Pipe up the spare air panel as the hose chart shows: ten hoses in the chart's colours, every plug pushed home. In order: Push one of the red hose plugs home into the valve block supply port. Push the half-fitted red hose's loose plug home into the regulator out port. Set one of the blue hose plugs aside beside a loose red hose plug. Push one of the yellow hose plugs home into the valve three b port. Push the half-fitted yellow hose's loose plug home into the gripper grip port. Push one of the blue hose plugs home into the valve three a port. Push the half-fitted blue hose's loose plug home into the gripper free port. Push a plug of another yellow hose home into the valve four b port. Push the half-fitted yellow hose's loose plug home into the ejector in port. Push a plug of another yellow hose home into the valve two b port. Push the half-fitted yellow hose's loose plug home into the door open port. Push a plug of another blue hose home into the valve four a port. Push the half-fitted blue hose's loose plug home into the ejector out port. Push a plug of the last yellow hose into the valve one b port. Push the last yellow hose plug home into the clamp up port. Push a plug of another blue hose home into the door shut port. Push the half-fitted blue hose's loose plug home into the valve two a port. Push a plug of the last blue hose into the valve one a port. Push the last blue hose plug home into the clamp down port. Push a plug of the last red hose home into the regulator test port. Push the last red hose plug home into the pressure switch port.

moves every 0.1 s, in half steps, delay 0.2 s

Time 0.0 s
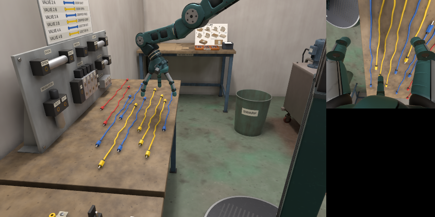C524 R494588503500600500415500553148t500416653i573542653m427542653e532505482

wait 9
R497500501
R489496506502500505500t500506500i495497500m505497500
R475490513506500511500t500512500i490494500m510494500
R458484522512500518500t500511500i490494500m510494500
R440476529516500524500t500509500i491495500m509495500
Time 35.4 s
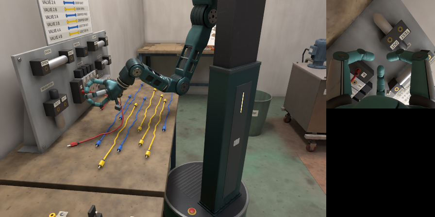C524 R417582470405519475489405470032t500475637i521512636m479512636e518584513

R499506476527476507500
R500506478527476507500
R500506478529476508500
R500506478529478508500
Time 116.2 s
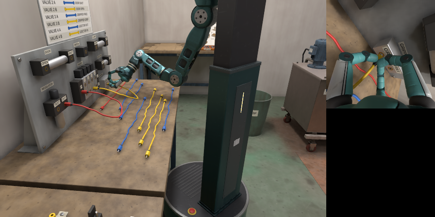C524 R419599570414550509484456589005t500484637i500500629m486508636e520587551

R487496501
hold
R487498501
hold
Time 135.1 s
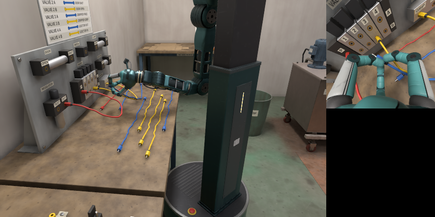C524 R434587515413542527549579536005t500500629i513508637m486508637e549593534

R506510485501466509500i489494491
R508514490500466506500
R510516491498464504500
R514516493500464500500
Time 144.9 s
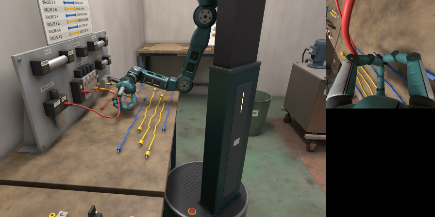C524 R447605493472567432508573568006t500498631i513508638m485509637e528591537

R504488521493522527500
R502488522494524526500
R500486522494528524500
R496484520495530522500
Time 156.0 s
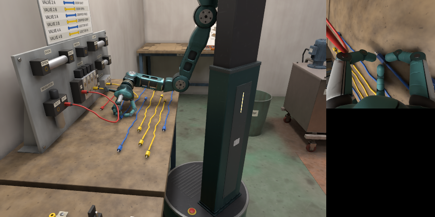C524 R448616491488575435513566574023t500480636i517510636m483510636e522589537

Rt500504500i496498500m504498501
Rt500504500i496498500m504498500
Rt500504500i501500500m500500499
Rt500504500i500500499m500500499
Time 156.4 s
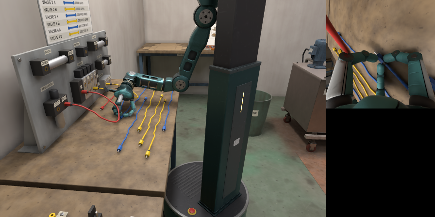C524 R448616491489575435513566574016t500485636i514508637m486508637e522589537

Rt500504500
Rt500504500
Rt500504500
Rt500505500
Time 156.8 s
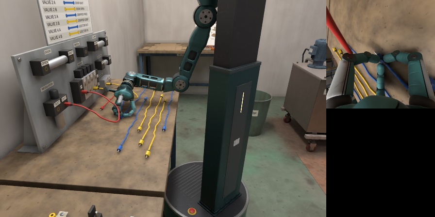C524 R448616491488575435513566574012t500490636i514508636m486508636e522589537

Rt500502498i497498498m503498498
Rt500503498i494497497m505497497
Rm506497497
Rt500503498i493496496m506496496
Rm507496496
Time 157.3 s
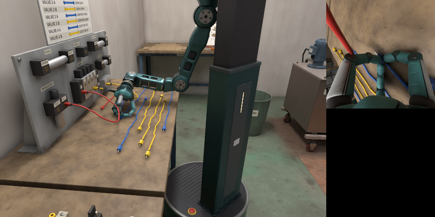C524 R448616491488575435512566574011t500493636i514508637m485508637e522589537

Rt500503498i492495495m508496495
Ri492495494
R498496499i491495494m509495494
R498486499t500503499i490494493m510494493
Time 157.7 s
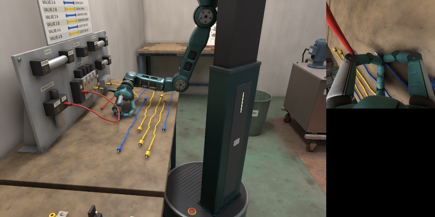C524 R448616491488575435513566574009t500495634i514508637m486508637e522589537

R501476498
R500470500
R500470500
R500476500
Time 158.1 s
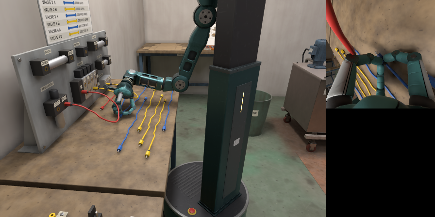C524 R448613491488575435513566574008t500496633i514508637m486508637e522589537

R500488500
hold
hold
hold
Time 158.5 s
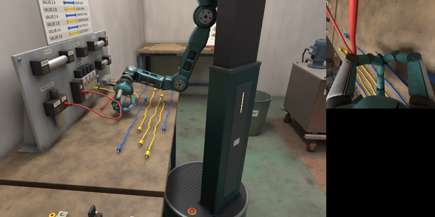C524 R448608491488575435513566574008t500496633i514508638m486508637e522589537

hold
R500494500499502502500t500503499i489493492m511493492
R500488500498504504500
R501488503496506509500i488493491
R500488504491510516500
R501490507489516521500
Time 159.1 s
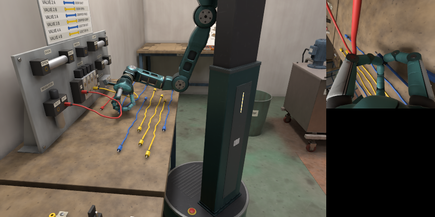C524 R448607491486574435513567573008t500496633i514508638m486508637e522589537

R502492512490520524500
R505490515491522527500
R506490518491522527500
R504490521492524525500
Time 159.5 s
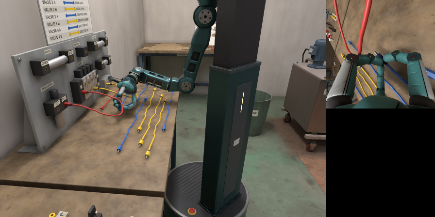C524 R447605493469566432510573567007t500497633i514508638m486508638e532592537

R503488523494526524500
R500486522495528522500
R496484520496530520500
R492484518499530519500
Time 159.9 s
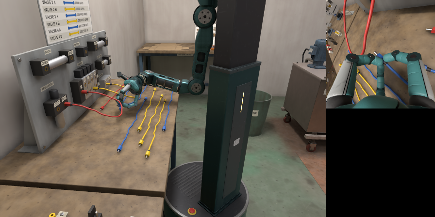C524 R447602497445554437507579561007t500497632i514508638m486508638e545593535

R490484518499532517500
R488484519500532515500
R486486518500534511500
R485488515501534509500
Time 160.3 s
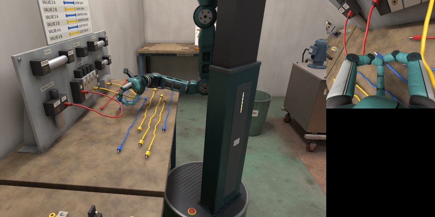C524 R445598502425544451510581558007t500497632i514508638m486508638e556593534

R484490513503534508500
R485492509504534506500
R489494506503534503500
R491494505502532501500
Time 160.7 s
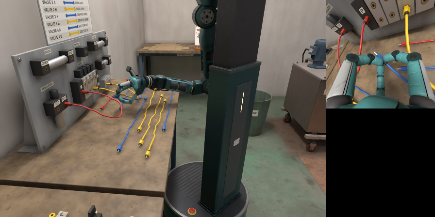C524 R441595506412539472518581555007t500497632i514508638m486508638e561593535

R492492508502532501500
R495486513503534503500
R494484519502534501500
R493482523502534496500
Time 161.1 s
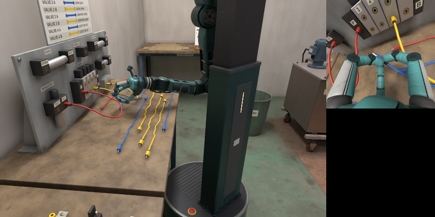C524 R439594508408538495530580551006t500499631i514508638m486508638e561592538

R491484527502536494500
R486480529501534492500
R479476530500532489500
R468468530500528485500
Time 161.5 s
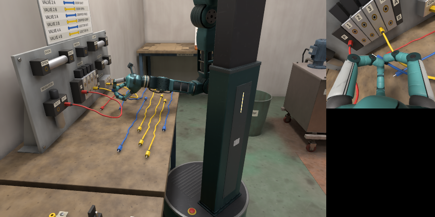C524 R438590514410539520544579543005t500500630i513508638m486508638e556593538

R461462527498522484500
R453462524501514483500
R449466518502506484500
R449476513503502488500
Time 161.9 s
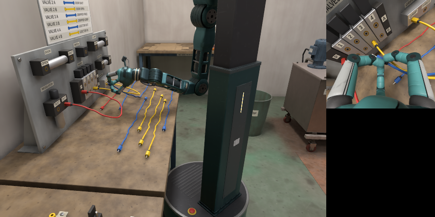C524 R431584520420548537559574531005t500500630i513508638m486508638e543593532

R455488509503500493500
R467498506502500496500
R479502504
hold
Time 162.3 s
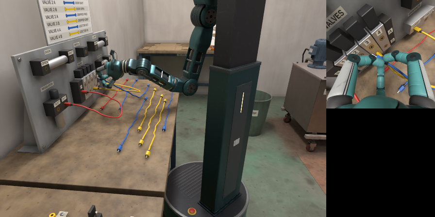C524 R421579523427554541567567531005t500500630i513508638m486508638e529591527

R497500501
hold
hold
hold
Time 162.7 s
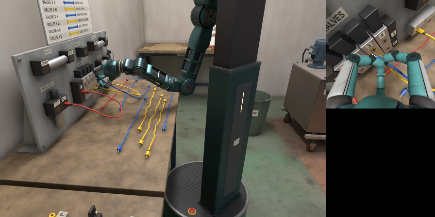C524 R418580524427555541567567531005t500500630i513508638m486508638e527590526

R510502498
R521502496
R534508492498500504500
R543514490494500508500
R550520484492496514500
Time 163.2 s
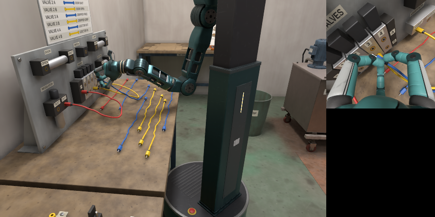C524 R420580523427555541567567531005t500500630i513508638m486508638e529591527

R550524478493492517500
R543524475494486519500
R530518476496480520500
R517514479497474518500
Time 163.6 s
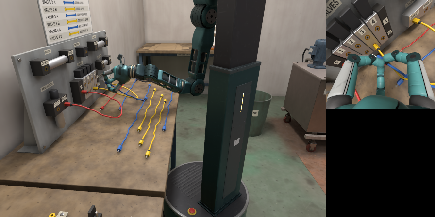C524 R430584520421549536560575529005t500500630i513508638m486508638e542593531

R510512482498470514500
R509514484500468511500
R510514487501466509500
R511516489500464504500
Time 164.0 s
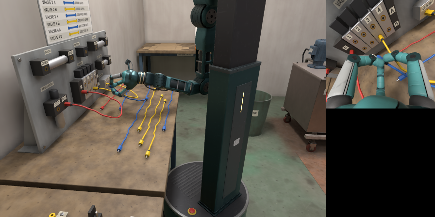C524 R435587515410539519543582537005t500500630i513508638m486508638e553593536

R514518493501466503500
R518520492500466500500
R522520490501466498500
R524520484499464497500
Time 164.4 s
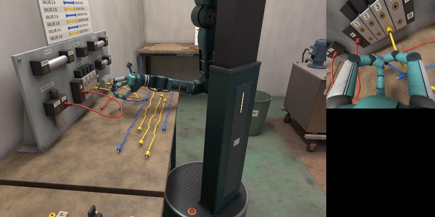C524 R437590511406535495529584547005t500500630i513508638m486508638e560593537

R524520480498464495500
R523520477499464493500
R522522474499464491500
R520522474498464488500
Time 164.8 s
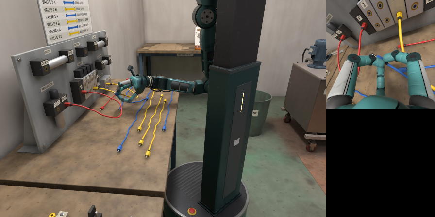C524 R442595508412537471517584552005t500500629i513508638m486508638e562592535

R516520472499466487500
R512520472501468483500
R507518473503468482500
R504516476504468480500
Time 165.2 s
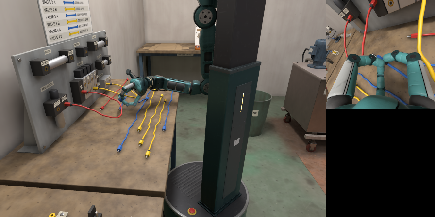C524 R447600501426543449510583555005t500500629i513508638m486508638e558593534

R498514478504470480500
R494512478505472478500
R492510477508472475500
R492512482511474474500
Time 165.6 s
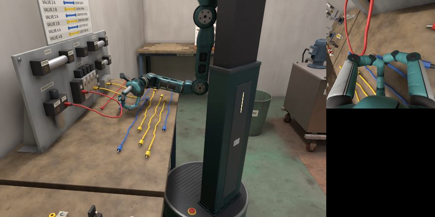C524 R449604495446554435508580559005t500500630i513508638m486508638e546593535

R492514488510478476500
R494516493510480476500
R495518496511482479500i488493491m512493491
R496524498510486482500
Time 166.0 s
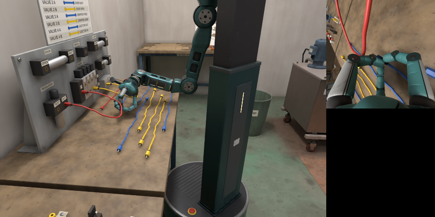C524 R448607491470566431510574566005t500500629i513508638m486508638e532592536

R500530500507492488500
R502528501505496493500
R500520500
R500512500
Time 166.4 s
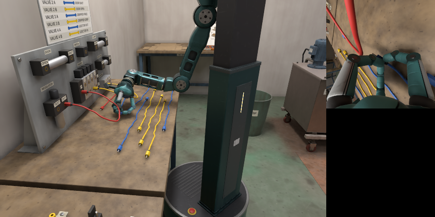C524 R448613491487574434513568573004t500500630i513508638m486508638e523589537

R500504500500500500500
hold
hold
Rt500498503i490494492m511494492
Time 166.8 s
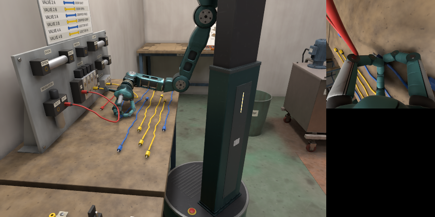C524 R448616491488574434513567573005t500499630i513508638m486508638e523589537

Rt500490505i497498495m504498495
Rt500481507i505503498m496502498
Rt500479507i508505499m493504499
Rt500482503i508505500m492505500
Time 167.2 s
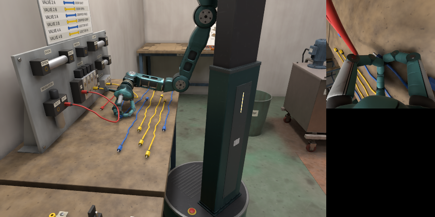C524 R448616491488574434513567573006t500497631i513508638m486508638e523589537

Rt500488500m495503500
Rt500492499i502501500m498501500
hold
Rt500499500
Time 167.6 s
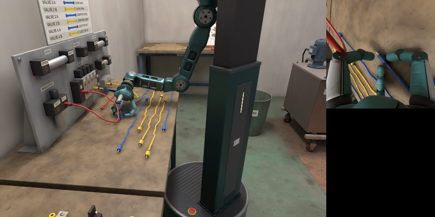C524 R448616491488574434513567573033t500474637i521512637m479512636e523589537

Rt500501500
Rt500502500
Rt500503500
Rt500503500
Rt500503500
Rt500502500
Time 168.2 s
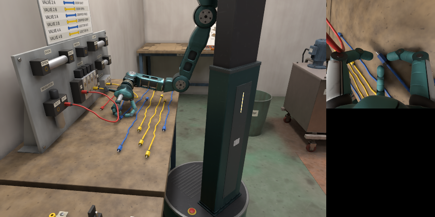C524 R448616491488574434513567573035t500473636i522512637m479512636e523589537

Rt500502500
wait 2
R499500502501506498500
R499500502501510498500
R499504502500508500500
R497508501
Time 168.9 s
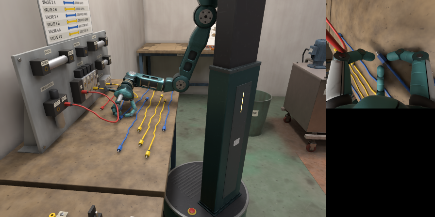C524 R448616491488575435514567573032t500476636i522512637m479512636e523589537

R500508500
hold
Rt500499500
hold
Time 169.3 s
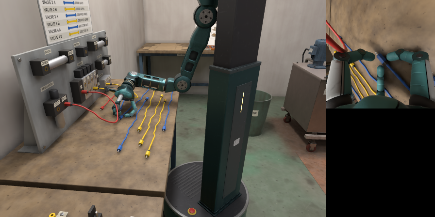C524 R448616491485575435516567573032t500476636i521512636m479512636e525590536

R500508500t500503503
hold
Rt500503503
Rt500503503
Rt500503503
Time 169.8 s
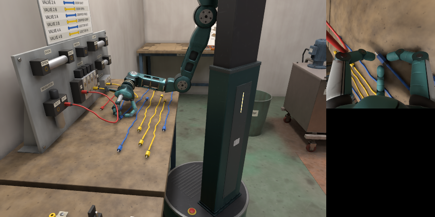C524 R448616491485575435516566573030t500478639i521512636m479512636e525590536

Rt500503503
Rt500504502
hold
hold
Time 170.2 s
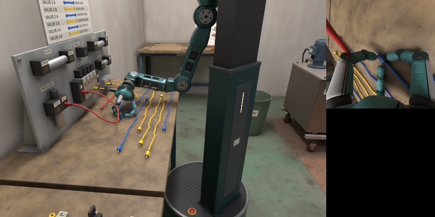C524 R448616491485575435517566573028t500482642i521512636m479512636e525590536

hold
Rt500511493i498499500m502499500
Rt500513493i496498500m504498500
Rt500512494
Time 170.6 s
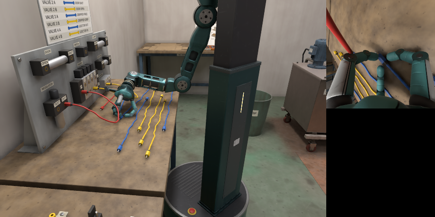C524 R448616491485575435517566573026t500485643i521512636m479512636e525590536

Rt500503497i496498500m504498500
R499510502501500498500i496498500m504498500
Ri496498500m504498500
Rt500500499i496498500m504498500
